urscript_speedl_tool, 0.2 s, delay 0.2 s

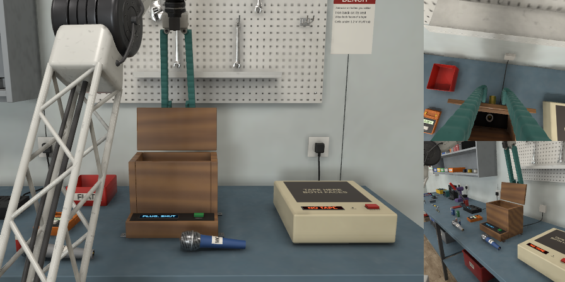R -111 129 1285, 0 97 25, 100 0 1, 46. Camera 471, 0 18 98, 100 0 0

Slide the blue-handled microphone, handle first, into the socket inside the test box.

speedl(in_tool([-0.032, 0.012, -0.203, -0.19, 0.23, -0.30]), a=5)
rq_move(179)
